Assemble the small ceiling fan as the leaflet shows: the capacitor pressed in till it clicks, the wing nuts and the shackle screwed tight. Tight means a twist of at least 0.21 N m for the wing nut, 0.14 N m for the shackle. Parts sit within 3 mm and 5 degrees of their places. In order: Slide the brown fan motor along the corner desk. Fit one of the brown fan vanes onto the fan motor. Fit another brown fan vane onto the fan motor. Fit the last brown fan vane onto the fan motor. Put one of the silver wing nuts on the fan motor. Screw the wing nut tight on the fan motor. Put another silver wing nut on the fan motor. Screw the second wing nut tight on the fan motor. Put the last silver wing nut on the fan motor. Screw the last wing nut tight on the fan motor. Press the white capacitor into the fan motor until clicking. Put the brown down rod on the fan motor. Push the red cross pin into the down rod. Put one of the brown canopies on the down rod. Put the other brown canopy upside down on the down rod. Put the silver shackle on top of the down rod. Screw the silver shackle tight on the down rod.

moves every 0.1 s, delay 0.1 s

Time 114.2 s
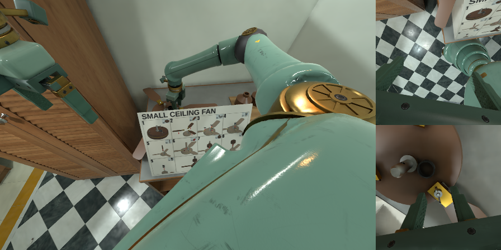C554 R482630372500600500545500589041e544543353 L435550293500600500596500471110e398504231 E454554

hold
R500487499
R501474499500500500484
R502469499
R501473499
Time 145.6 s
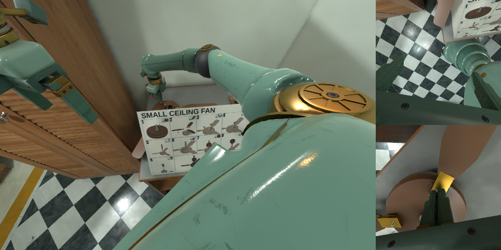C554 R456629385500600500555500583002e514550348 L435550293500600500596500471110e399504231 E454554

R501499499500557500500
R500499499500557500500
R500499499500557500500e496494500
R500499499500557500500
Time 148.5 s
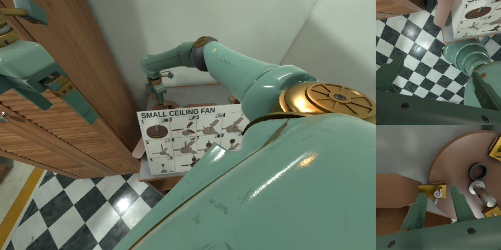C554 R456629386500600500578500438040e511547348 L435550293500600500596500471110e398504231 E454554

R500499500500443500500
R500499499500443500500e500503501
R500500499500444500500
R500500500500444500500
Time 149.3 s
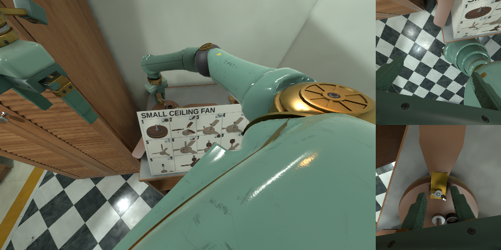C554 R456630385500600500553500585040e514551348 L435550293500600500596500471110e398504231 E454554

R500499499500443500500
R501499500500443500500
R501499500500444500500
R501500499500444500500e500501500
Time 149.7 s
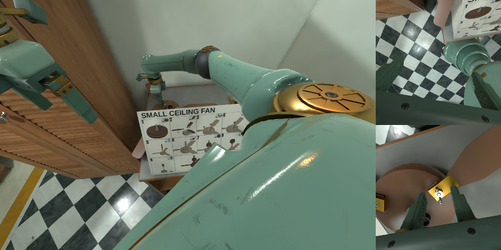C554 R456629385500600499472501596040e514553348 L435550293500600500596500471110e398504231 E454554

R500499500500444500500
R500498500501444500500
R501499499501443500500
R501499499500443500500
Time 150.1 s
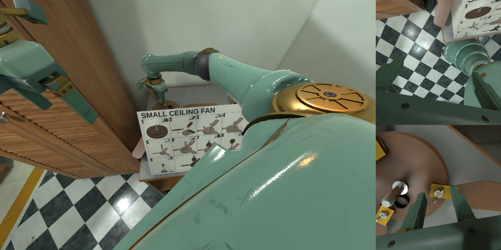C554 R457629386500600500410500544040e515554348 L435550293500600500596500471110e399504231 E454554

R500500500500444500500
R499500500500444500500e499501499
R500500500500443500500
R500499500500443500500
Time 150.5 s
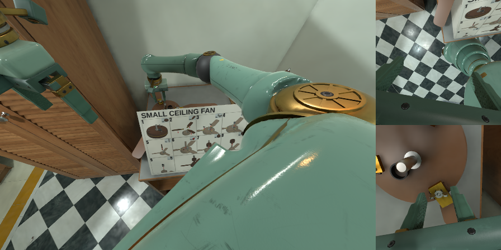C554 R456629386501600500407501463040e515556347 L435550293500600500596500471110e398504231 E454554

R500499500500444500500
R500499500500449500500
R500500500500457501500
R500501499500471500460
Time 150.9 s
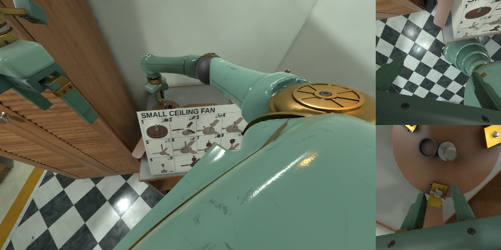C554 R456629386500600500460500408040e515557347 L435550293500600500596500471110e398504231 E454554

R500500500500487500500
hold
hold
hold
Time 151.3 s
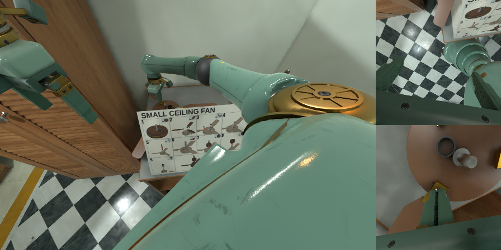C554 R456630386500600500478500402002e515558346 L435550293500600500596500471110e398504231 E454554

hold
R500499499500508500500e500496501
R500499499500522500500
R500499499500537500500
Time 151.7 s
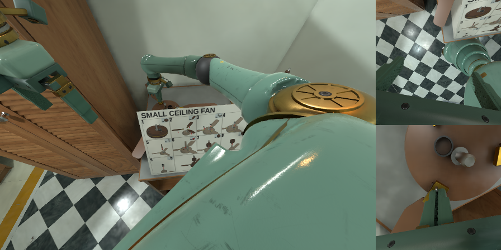C554 R456630386500600500464500407002e514557347 L435550293500600500596500471110e398504231 E454554

R500499499500549500500
R500499499500556500500
R500499499500559500500e500495501
R500499499500559500500
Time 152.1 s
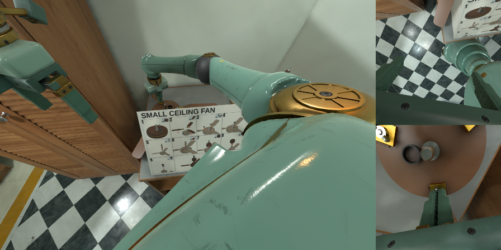C554 R456630386500600500408500460002e514556347 L435550293500600500596500471110e398504231 E454554

R500499499500559500500
R500499498500559500500
R500499498500559500500e499494501
R500499498500559500500
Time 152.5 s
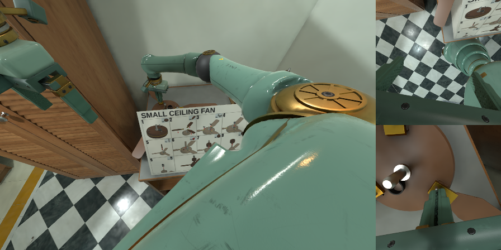C554 R456630386500600500410500544002e514554347 L435550293500600500596500471110e398504231 E454554

R499500499500559500500
R499500499500559500500
R499500499500559500500e498495500
R499500499500559500500
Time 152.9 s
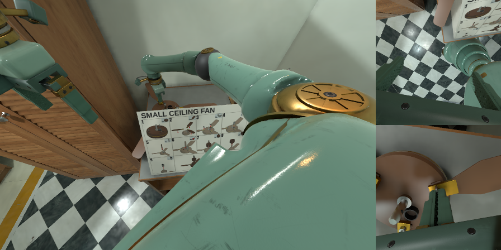C554 R456630386500600500476500597002e514553348 L435550293500600500596500471110e398504231 E454554

R499500498500559500500
R500500498500559501500
R500500498500559501500e499494502
R500500499499559501500
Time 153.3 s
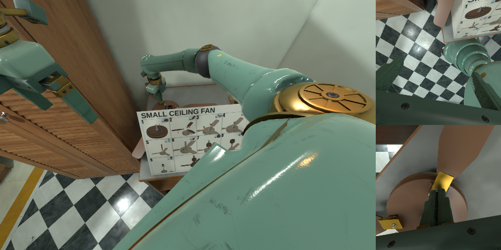C554 R456630385500600500559500581002e513551348 L435550293500600500596500471110e398504231 E454554

R500500499500559500500
R500500499500559500500
R500500499500559500500e497494500
R500500499500559500500
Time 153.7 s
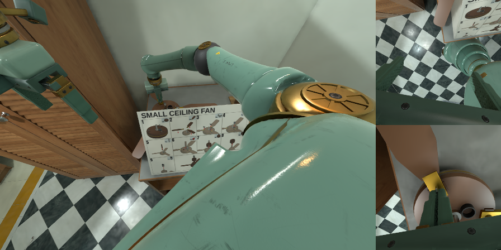C554 R456630385500600500600500506002e512548348 L435550293500600500596500471110e398504231 E454554

R500500499500559500500
R500500499500554500500
R500500499500545500500e497494499
R501500499500530500500
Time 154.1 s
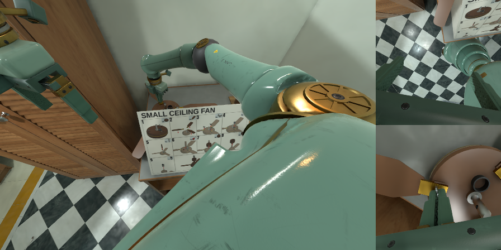C554 R456630386500600500575500434002e511546348 L435550293500600500596500471110e398504231 E454554

R501500499500514500500
R501500499500504500538
hold
hold
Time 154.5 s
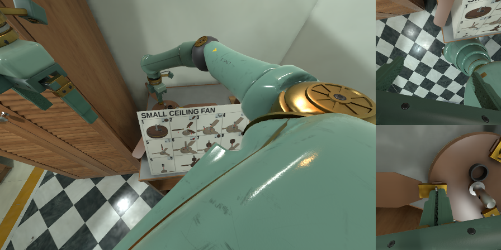C554 R456630385500600500566500425032e511546348 L435550293500600500596500471110e398504231 E454554

hold
hold
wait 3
R500499500500484500500
R500499501500467500500
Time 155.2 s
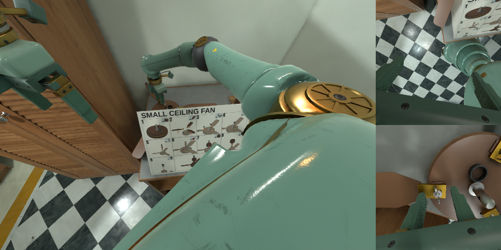C554 R456630386500600500568500427040e511546348 L435550293500600500596500471110e398504231 E454554

R500499501500457500500
R500499500500453500500
R500500500500450500500
R500501501500450500500e499504499
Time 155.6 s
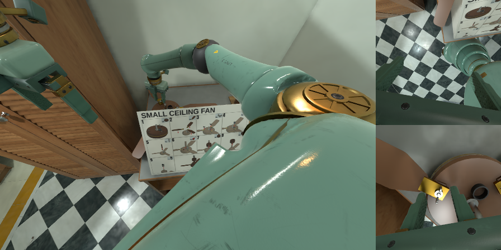C554 R456629386500600500599500483040e512549348 L435550293500600500596500471110e398504231 E454554

R497501505500452500500
R494502509500456500500
R495507508500469500500
R497510505500484500500
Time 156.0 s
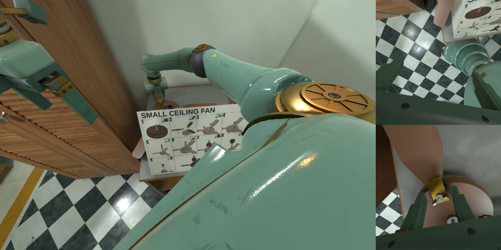C554 R454630388500600499588500548040e507553345 L435550293500600500596500471110e399504231 E454554

R499507502501494500500
R500502500501498500460
R500499500
hold
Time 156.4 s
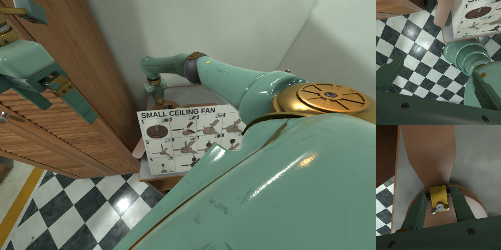C554 R454633389500600500583500556033e505555343 L435550293500600500596500471110e399504231 E454554

hold
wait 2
R500499500500500500515
R500499500500500500507
hold
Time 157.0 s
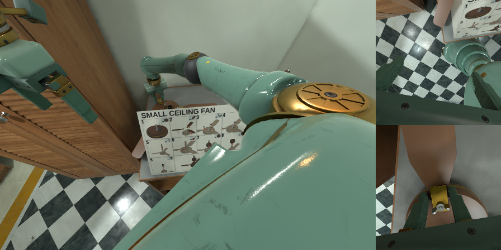C554 R454633389500600500583500556048e505555343 L435550293500600500596500471110e399504231 E454554

hold
hold
R501498500
R500497500
R500498500
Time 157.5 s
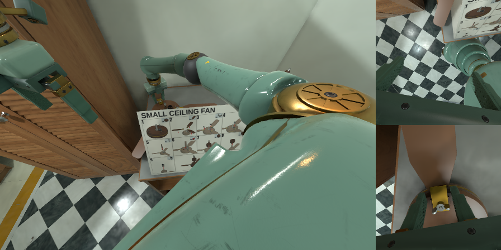C554 R454633389500600500583500556040e505554343 L435550293500600500596500471110e399504231 E454554

R500499499500500500460
hold
hold
hold
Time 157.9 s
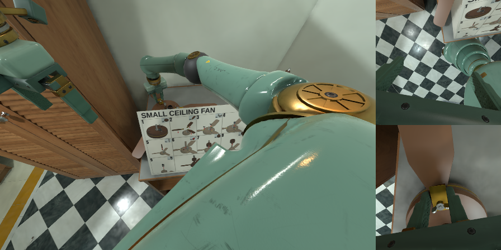C554 R454632389500600500583500556026e505554343 L435550293500600500596500471110e398504231 E454554

hold
hold
R500500500500500500515
hold
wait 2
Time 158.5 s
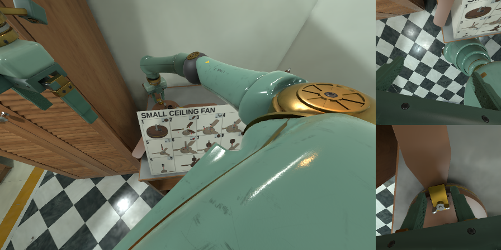C554 R454633389500600500583500556040e504554343 L435550293500600500596500471110e399504231 E454554

R502496497500495501500
R505491491500486501500
R507490490500473500500
R506494492500459500500e514493507
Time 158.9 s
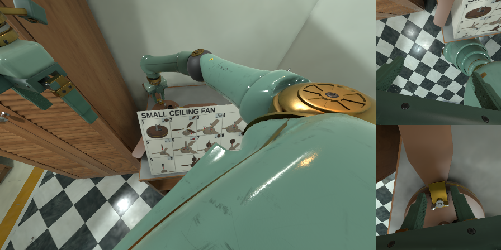C554 R455630387499600500574500567040e512551347 L435550293500600500596500471110e399504231 E454554

R503498495500450500500
R501499497500446500500
R501500498500445500500
R501499500500445500500
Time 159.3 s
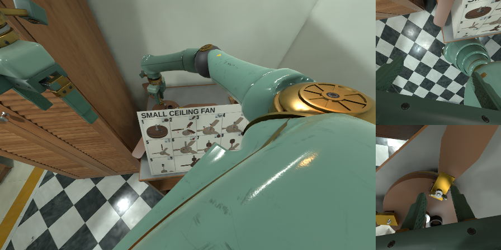C554 R456630385500600500509500600040e514552348 L435550293500600500596500471110e398504231 E454554

R501499500500447500500
R500499499500451500500e499501500
R500499499500465500500
R500499500500484500500
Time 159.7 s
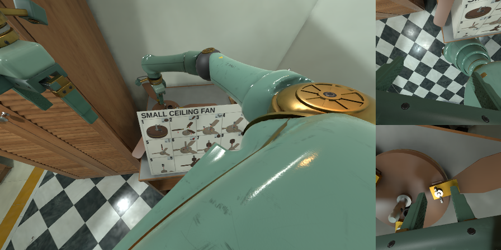C554 R456630385500600499439501579040e514553348 L435550293500600500596500471110e398504231 E454554

R501500500500496500460
hold
hold
hold
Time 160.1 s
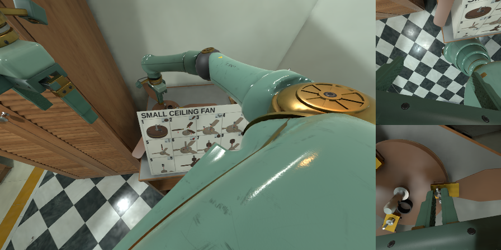C554 R457630386500600499433501574003e514553348 L435550293500600500596500471110e399504231 E454554

R500499499500507500500
R500499499500519500500
R500499499500533500500
R500499499500544500500
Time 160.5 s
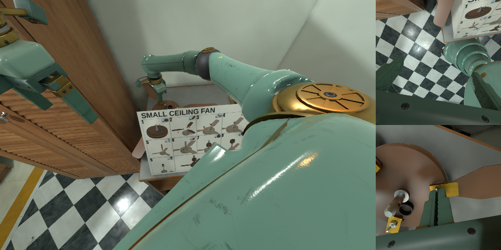C554 R456630386500600499448500586002e514553348 L435550293500600500596500471110e398504231 E454554

R500499499500549500500
R500499499500551500500e497494501
R500499499500552500500
R500500500499552500500
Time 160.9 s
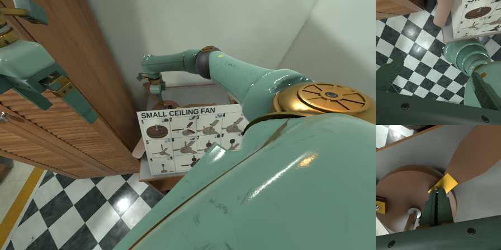C554 R456630385500600500518500598002e514551348 L435550293500600500596500471110e398504231 E454554

R500500500499551500500
R500500500500552500500
R499500499500547500500e498494501
R499500499500537500500
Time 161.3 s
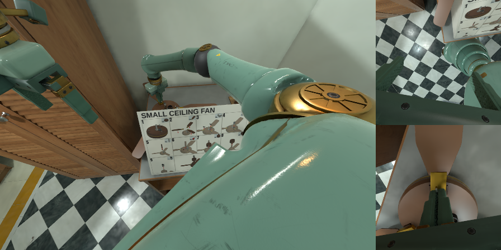C554 R456630386500600500581500559002e513550348 L435550293500600500596500471110e398504231 E454554

R499500500500529500500
R499499500500524500500
R499499500500521500500
R499499500500520501500
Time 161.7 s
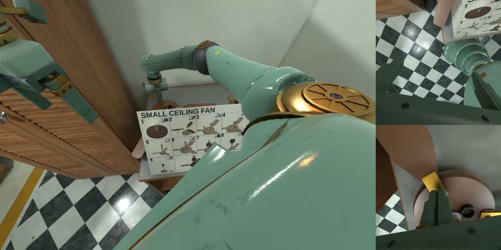C554 R456629386500600500598500521002e512549348 L435550293500600500596500471110e398504231 E454554

R499499500500520501500
R499499500500521500500
R499499500500517500500
hold
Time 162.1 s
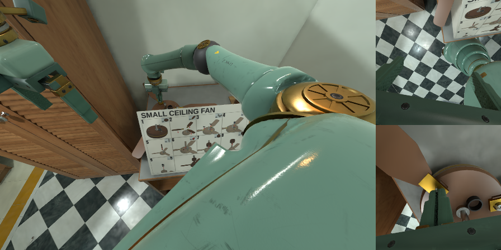C554 R456629386500600500600500493002e512548348 L435550293500600500596500471110e398504231 E454554

hold
hold
R500499500500500500500
hold
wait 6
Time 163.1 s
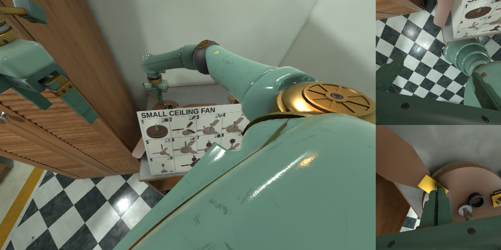C554 R456629386500600500599500490002e512548348 L435550293500600500596500471110e398504231 E454554

R500499500500500500538
hold
hold
R501500499
hold
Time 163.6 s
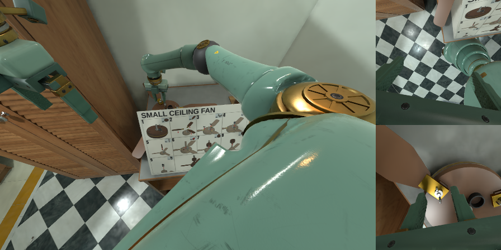C554 R456629386500600499599500490040e512548348 L435550293500600500596500471110e399504231 E454554

hold
R500497500
R500486500501502500500
R500474500501502501487
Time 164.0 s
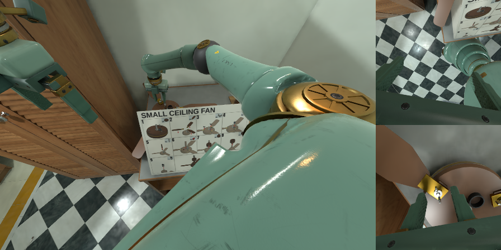C554 R456628386500600500599500489040e513547348 L435550293500600500596500471110e399504231 E454554

R501469500
R501471500
R501482500
hold
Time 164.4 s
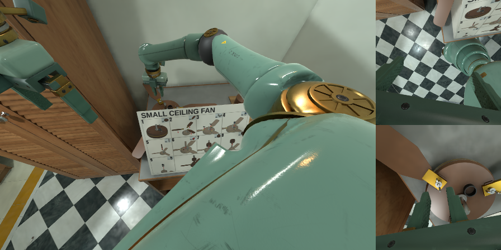C554 R456616386499600501599501488027e517540350 L435550293500600500596500471110e398504231 E454554

hold
hold
R500499499
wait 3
B499499500
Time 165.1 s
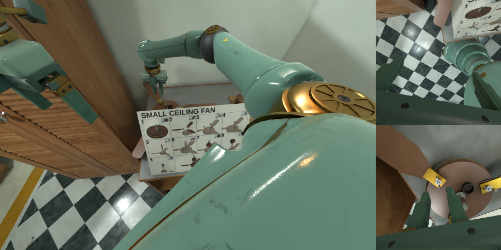C554 R456616386499600500599501488027e517540350 L435550293500600500596500471110e399504231 E454554

B496495500
B491489500
B487484500
B483479500
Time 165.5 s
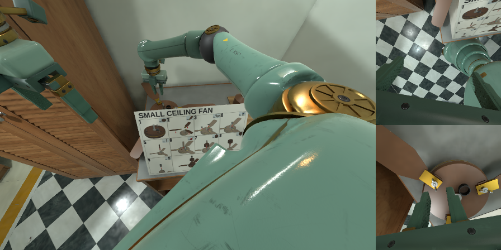C554 R456616386499600500599501488027e517540350 L435550293500600500596500471110e399504231 E454554

B479474500
B476470501
B473467501
B471464500
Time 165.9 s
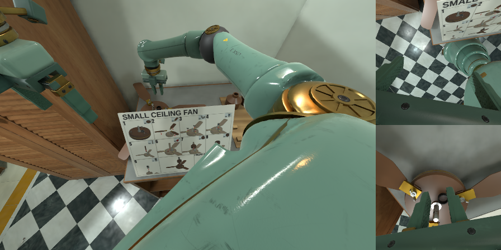C554 R456616386499600500599501488027e517540350 L435550293500600500596500471110e399504231 E454554

B470463500
B469463500
B469463500
B471464500
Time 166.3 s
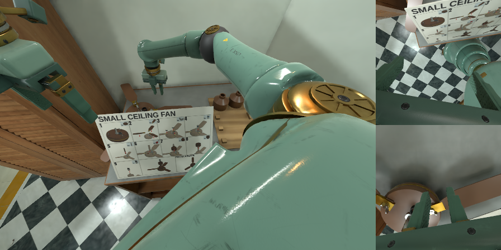C554 R456616386499600500599501488027e517540350 L435550293500600500596500471110e398504231 E454554

B473466500
R500500500 B475469500
B478473500
B482477500
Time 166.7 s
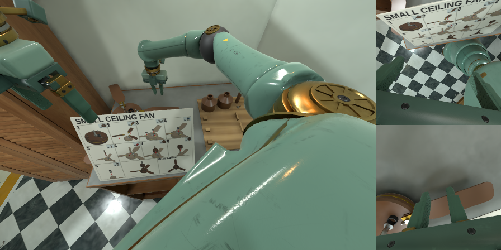C554 R456616386499600500599501488027e516540350 L435550293500600500596500471110e398504231 E454554

B486482500
B490488500
B495494500
hold
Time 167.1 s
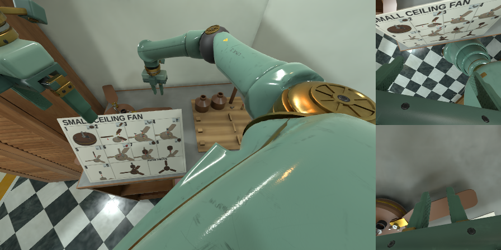C554 R456616386499600500599501488027e516540350 L435550293500600500596500471110e398504231 E454554

hold
hold
hold
hold
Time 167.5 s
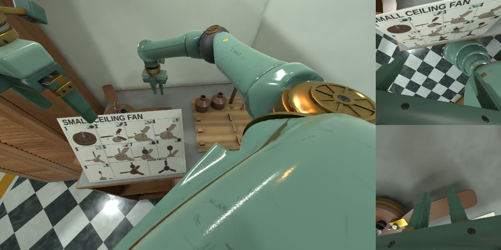C554 R456616386499600500599501488027e517540350 L435550293500600500596500471110e398504231 E454554

hold
R502499499500499500500
R511499497500494500500
R522498495499487500500
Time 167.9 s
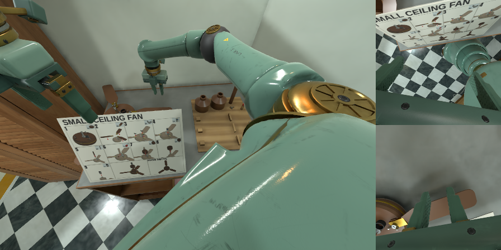C554 R458616385499600500600501492027e519540351 L435550293500600500596500471110e399504231 E454554

R537499492498479500500
R548500490498472499500
R553501489498470499500
R553500489498469499500
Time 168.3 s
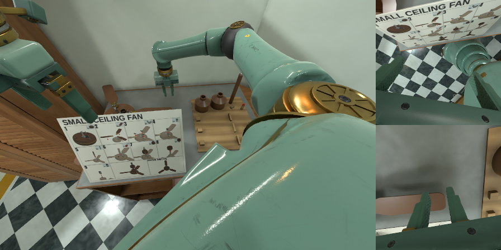C554 R476616382500600498596500528027e539539354 L435550293500600500596500471110e398504231 E454554

R553500489498469499500
R554499488497470499500
R555498488497470498500
R556497487498469498500
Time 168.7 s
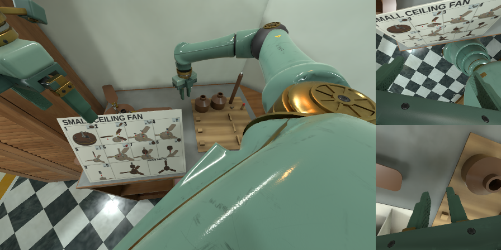C554 R499616377503600496574501567027e561539350 L435550293500600500596500471110e398504231 E454554

R555499486499469498500
R554502486499469497500
R554502488498469497500
R554500491498469497500
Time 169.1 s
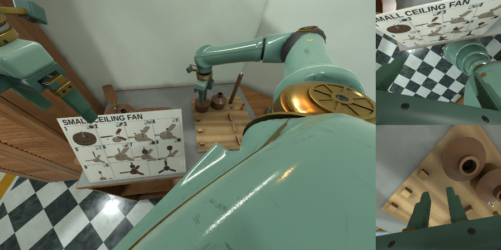C554 R522616372507600497537500593027e580539342 L435550293500600500596500471110e398504231 E454554

R554500490499470497500
R553500488500470498500
R552499488500469498500e536499466
R552499491500469497500e533501464 Le500500500
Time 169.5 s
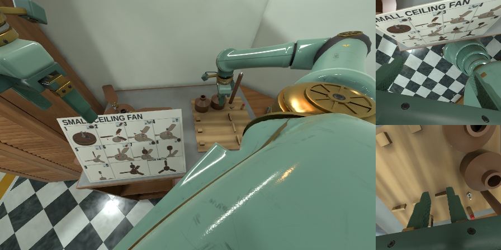C554 R545615367510599501492500600027e596538329 L435549293500600500596500471110e398504231 E454554

R548500496500471497500e527502467
R541500504500472498500e519501474
R530501521500474498500e507502490
R519501537501478498500e496503507
